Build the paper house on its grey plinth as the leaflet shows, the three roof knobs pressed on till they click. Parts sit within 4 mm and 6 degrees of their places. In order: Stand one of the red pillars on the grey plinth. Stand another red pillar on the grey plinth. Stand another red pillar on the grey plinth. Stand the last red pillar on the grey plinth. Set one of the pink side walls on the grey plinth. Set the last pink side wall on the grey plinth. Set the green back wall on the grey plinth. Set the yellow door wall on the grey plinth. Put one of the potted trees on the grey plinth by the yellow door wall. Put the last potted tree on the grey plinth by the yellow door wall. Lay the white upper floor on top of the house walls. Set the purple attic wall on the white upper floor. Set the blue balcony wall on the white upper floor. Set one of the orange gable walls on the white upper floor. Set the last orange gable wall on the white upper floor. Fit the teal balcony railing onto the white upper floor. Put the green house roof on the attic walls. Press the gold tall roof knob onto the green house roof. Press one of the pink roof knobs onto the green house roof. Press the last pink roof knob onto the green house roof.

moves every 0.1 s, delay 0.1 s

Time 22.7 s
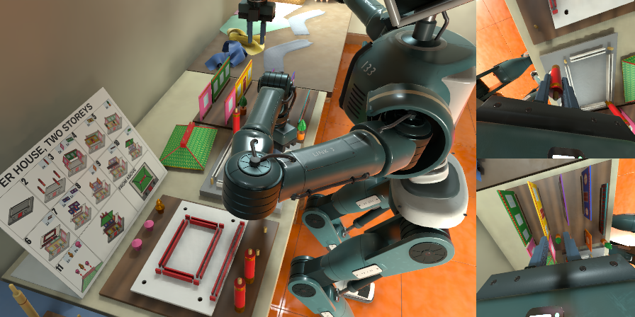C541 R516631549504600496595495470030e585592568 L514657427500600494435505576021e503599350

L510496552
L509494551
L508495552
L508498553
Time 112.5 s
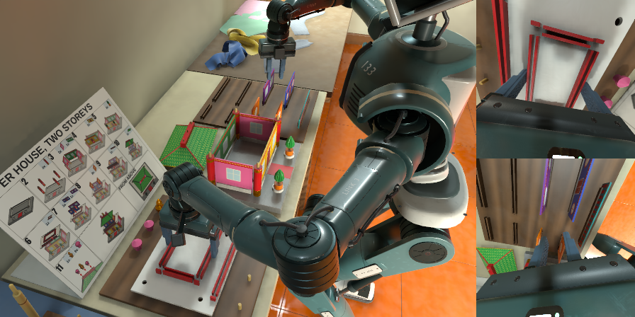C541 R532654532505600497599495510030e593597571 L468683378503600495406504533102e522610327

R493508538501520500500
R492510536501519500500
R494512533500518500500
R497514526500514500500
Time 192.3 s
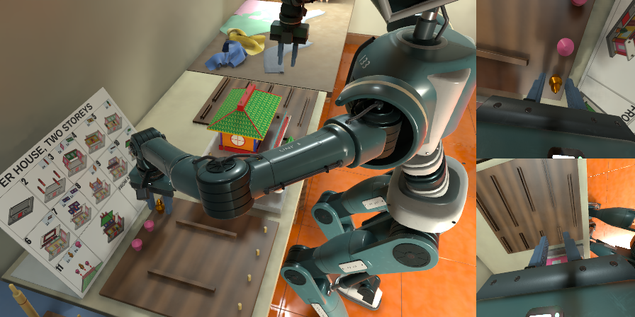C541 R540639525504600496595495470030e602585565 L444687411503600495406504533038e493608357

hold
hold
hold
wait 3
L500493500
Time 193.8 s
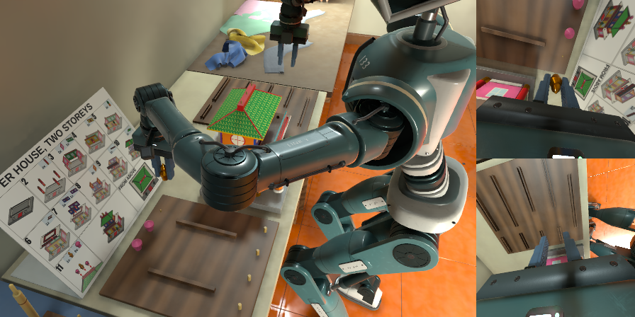C541 R540639525504600496595495470030e602585565 L451658417502600496406503533022e495599355

L531461527
L533464527
L534466526
L535467527
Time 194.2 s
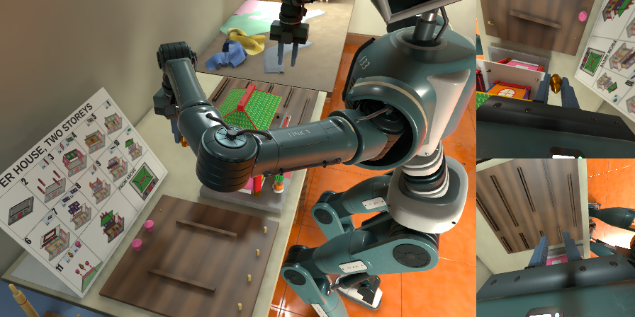C541 R540639525504600496595495470030e602585565 L464641428502600495406504533022e493592359

L537468529
L537469530e496479524
L537470529e498476526
L536472529
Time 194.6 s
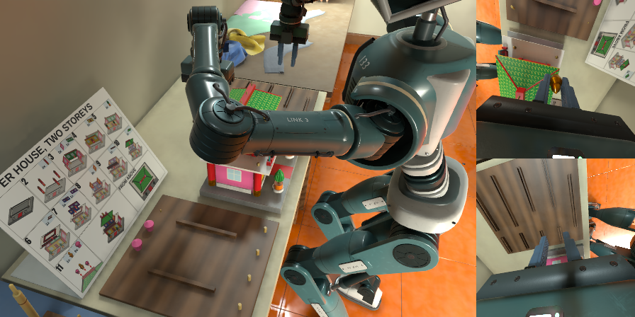C541 R540639525504600496595495470030e602585565 L480627440502600495406504533022e491585368

L535475529
L532482528
L528490525
L519501517
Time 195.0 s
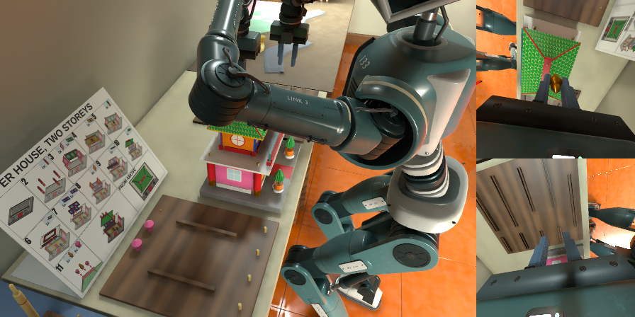C541 R540639525504600496595495470030e602585565 L494616452502600495406504533022e491576381

L510509508
L504511502
L502508500
L500504499
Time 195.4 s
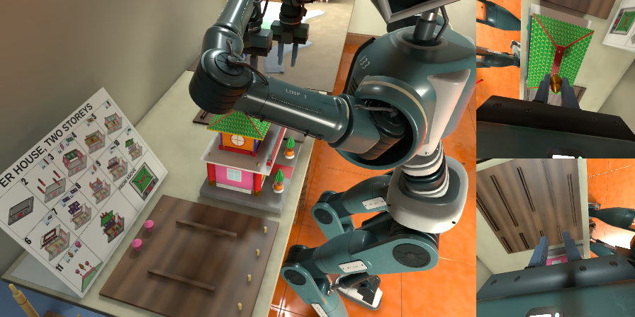C541 R540639525504600496595495470030e602585565 L500619456502600495406504533022e491575385

L500502499
hold
hold
hold
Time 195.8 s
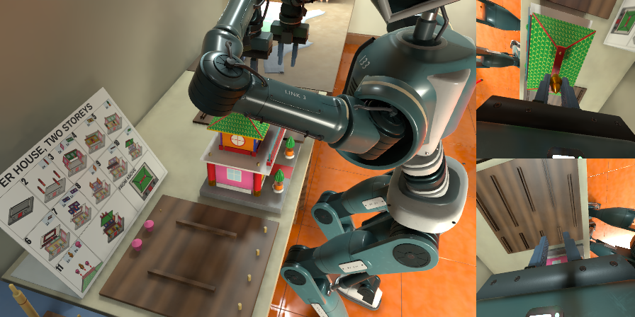C541 R540639525504600496595495470030e602585565 L500620456503600495406504533022e491576385

L500502500
L501505499500500499500
L501506499
L500505500
L500505501
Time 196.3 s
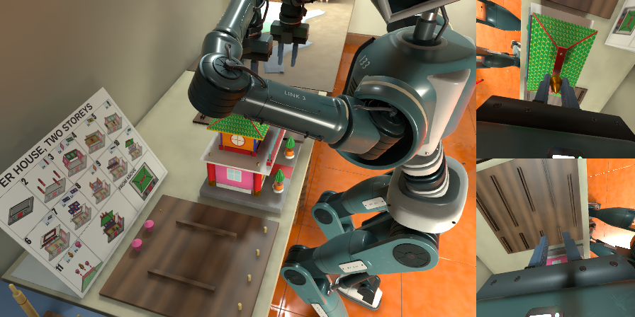C541 R540639525504600496595495470030e602585565 L500621456503600495406505534022e490577385

L501505501
L500504500
L499503500e501498498
hold
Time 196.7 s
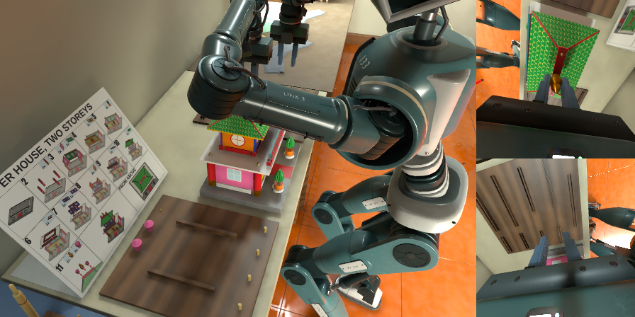C541 R540639525504600496595495470030e602585565 L501623456503600495406505533022e490578385

L500501500
hold
hold
L500502499
L500504499
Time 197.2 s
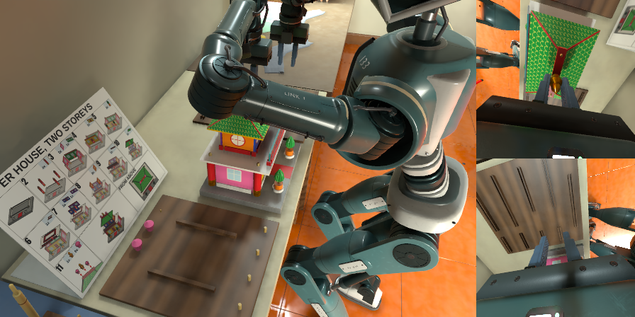C541 R540639525504600496595495470030e602585565 L500624456503600495406505533022e490577385

L500505500
L501505500
hold
L500504500
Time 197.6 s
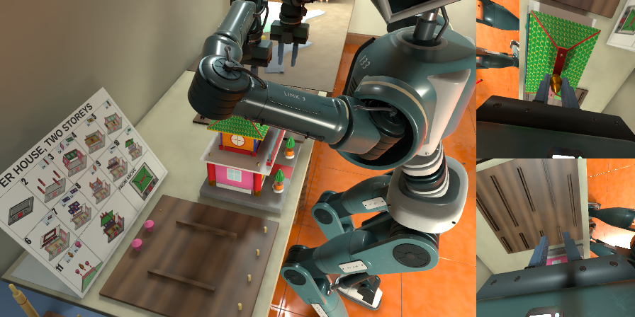C541 R540639525504600496595495470030e602585565 L500625456503600496406504533022e490577384

L500502500
L501499500
L501498500
L501497500
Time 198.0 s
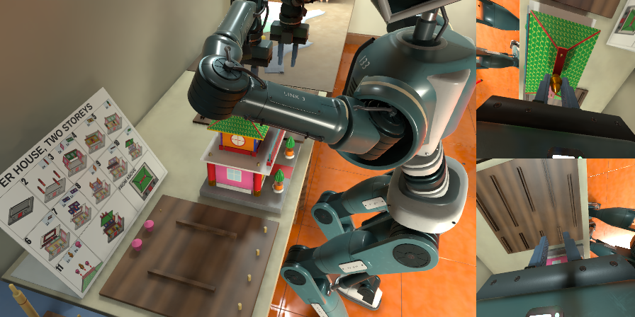C541 R540640525504600496595495470030e602585565 L501624456503600495406505533022e490577384

hold
L500499500
hold
hold
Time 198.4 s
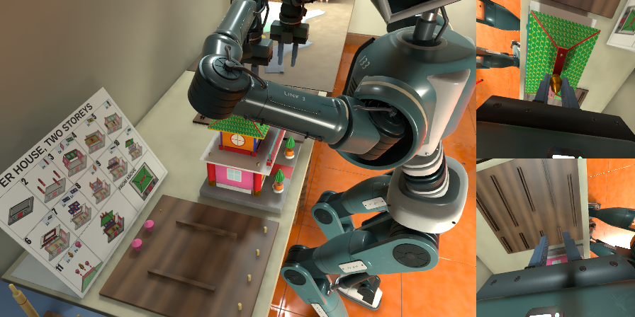C541 R540639525504600496595495470030e602585565 L501624456503600495406505533022e490577384

hold
hold
L500495500
L500490500
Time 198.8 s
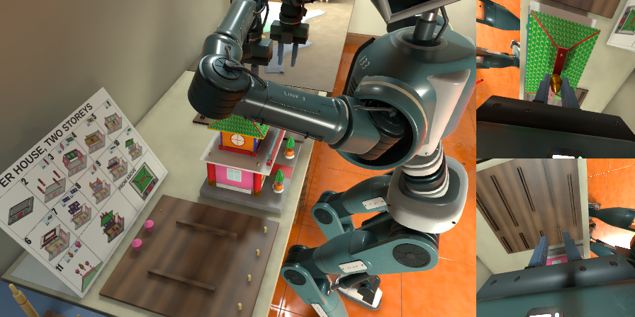C541 R540639525504600496595495470030e602585565 L501624456503600495406505533022e490577384

L500490500
L500493499
L499496499
L499497500
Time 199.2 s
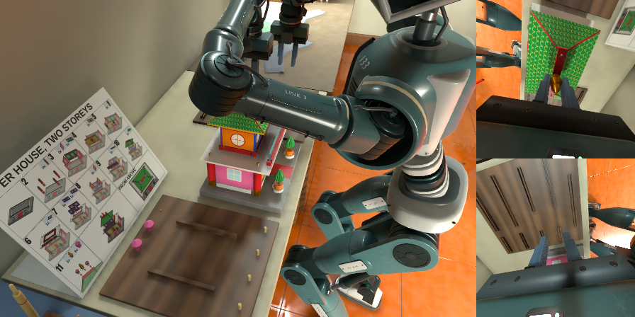C541 R540639525504600496595495470030e602585565 L501620456503600495406505534022e491576385

hold
hold
hold
L499503500
L499505501
